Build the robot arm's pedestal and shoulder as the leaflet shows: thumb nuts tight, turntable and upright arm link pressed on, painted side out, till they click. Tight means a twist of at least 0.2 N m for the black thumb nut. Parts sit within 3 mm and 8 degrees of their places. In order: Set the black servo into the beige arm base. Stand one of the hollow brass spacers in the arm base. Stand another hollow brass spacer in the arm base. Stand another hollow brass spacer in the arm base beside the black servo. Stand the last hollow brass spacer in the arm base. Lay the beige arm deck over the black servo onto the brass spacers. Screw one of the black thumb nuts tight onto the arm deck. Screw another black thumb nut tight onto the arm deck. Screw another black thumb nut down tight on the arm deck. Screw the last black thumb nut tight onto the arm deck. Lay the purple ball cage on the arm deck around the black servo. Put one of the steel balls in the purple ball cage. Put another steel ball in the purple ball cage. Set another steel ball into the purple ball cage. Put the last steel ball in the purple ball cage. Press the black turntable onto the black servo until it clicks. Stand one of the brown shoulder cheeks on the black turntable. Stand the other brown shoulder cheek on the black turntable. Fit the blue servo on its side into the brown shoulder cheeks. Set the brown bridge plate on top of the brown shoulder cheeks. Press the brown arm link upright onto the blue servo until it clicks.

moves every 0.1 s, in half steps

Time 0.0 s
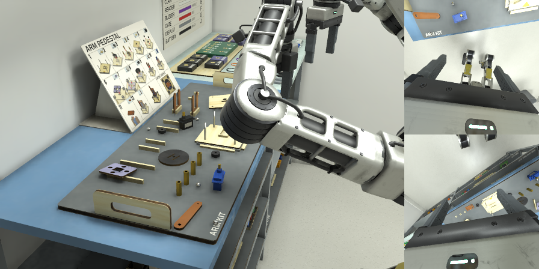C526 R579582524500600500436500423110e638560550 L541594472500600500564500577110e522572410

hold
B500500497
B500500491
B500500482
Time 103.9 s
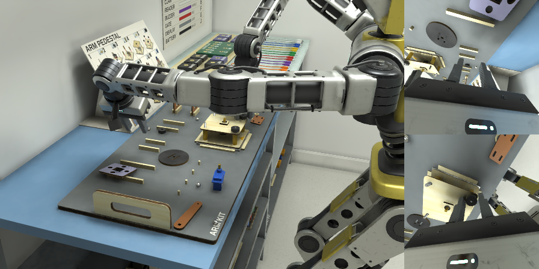C526 R534635545500600500592500539031e573538589 L460628509517585550405500531037e516579451

R500500500500378500500
R500500500500378500500
R500500500500380500500
R500500500500380500500
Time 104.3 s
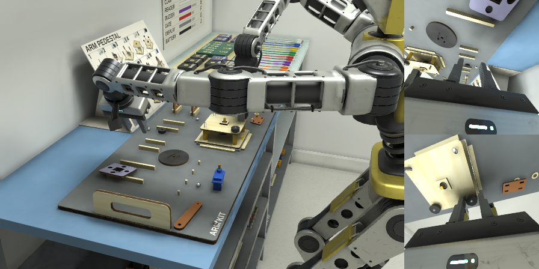C526 R534635545500600500527500596031e572545595 L460628509517585550405500531037e516579451

R500500500500378500500e497522516
R499500502500378500500
R500500500500378500500
R500500500500378500500
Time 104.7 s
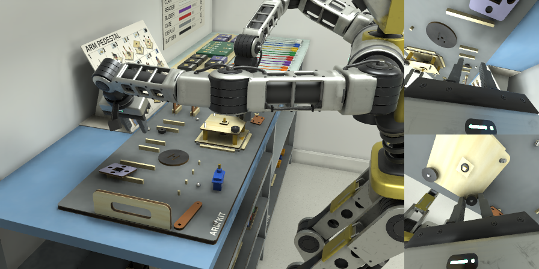C526 R534635545500600500441500581031e572551599 L460628509517585550405500531037e516579451

R500500500500380500500e500520513
R500502500500380500500
R500500500500378500500
R500500500500378500500e499518510
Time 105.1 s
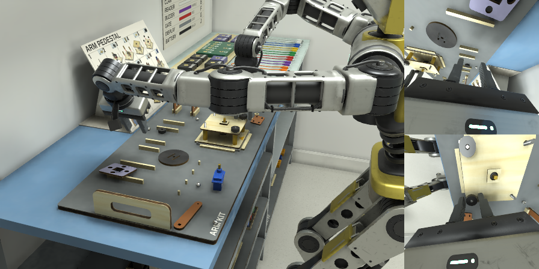C526 R534635545500600500400500505031e571555601 L460628509517585550405500531037e516579451

R500500500500378500500
R501500498500378500500
R500500500500380500500e499514504
R500500500500380500500
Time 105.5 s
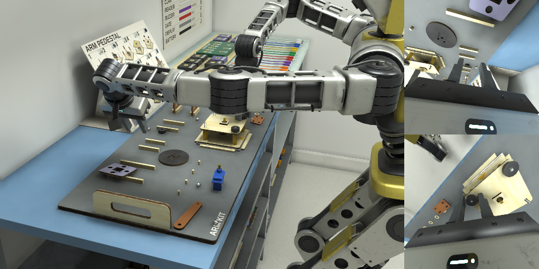C526 R534635545500600500433500426031e571559603 L460628509517585550405500531037e516579451

R500500500500378500500
R500502500501378498500
R500502500501378498500e497510500
R498500499500378500500
